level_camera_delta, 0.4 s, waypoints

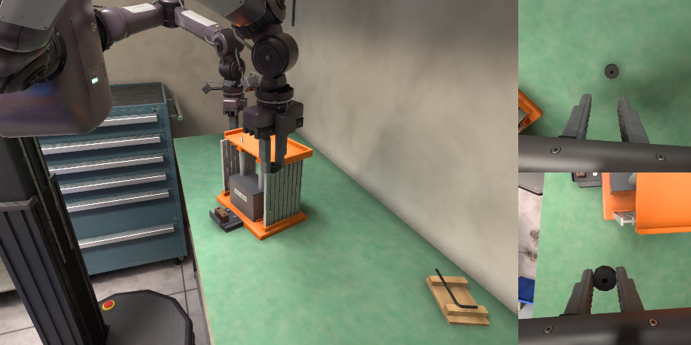R 27 279 572, 0 100 1, 80 0 60, 25. L -84 374 1024, 0 100 0, 14 0 99, 30. Base. Camera 1329, 0 46 89, 100 0 0

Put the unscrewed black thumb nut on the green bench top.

R520576377499549500496 L552400418500533500500 B500500500
